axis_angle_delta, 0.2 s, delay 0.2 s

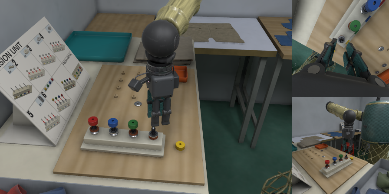R 611 287 933, 0 0 -100, 64 -77 0, 30. Base. Camera 374 843 1426, 36 -73 -58, -90 -44 0

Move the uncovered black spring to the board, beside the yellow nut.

position: 0.1 0.0 -1.0; rotation: 0.18 -0.98 0.10 0.3
base: 0.0 0.0 0.0
